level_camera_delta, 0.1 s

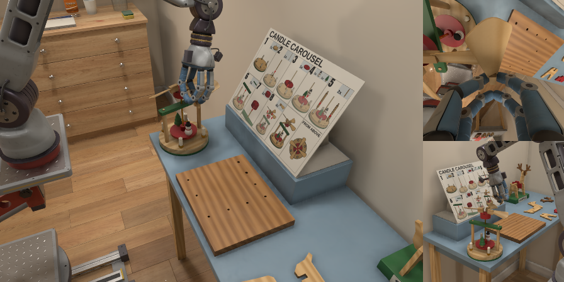R -52 475 804, -14 94 -32, 74 -11 -67, 6, tips 18 -12 146, 18 10 147, -18 5 146, -18 -6 145. Base. Camera 727, 0 62 79, 100 0 0

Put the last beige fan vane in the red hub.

R489480525494466498494t500517492i500476487m500479488r500521489 B500500500
